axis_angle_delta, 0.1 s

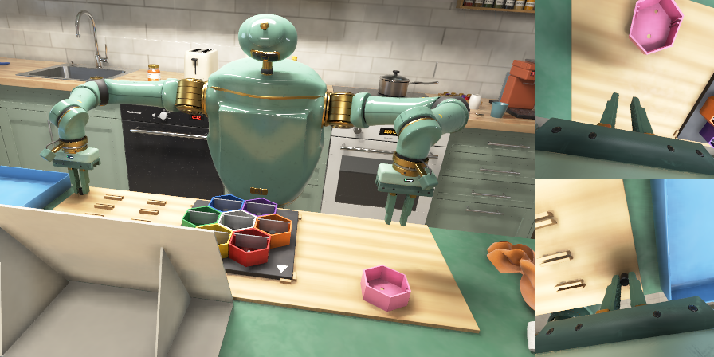R 406 -476 26, 0 0 -100, 1 -100 0, 15. L 525 359 116, 0 0 -100, 0 -100 0, 22. Base. Camera 1271 144 531, -90 -9 -42, -13 99 6

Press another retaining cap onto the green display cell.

right position: 0.0 0.0 0.1; gripper: 0.0
left position: 0.0 0.0 0.0
base: 0.0 0.0 0.0
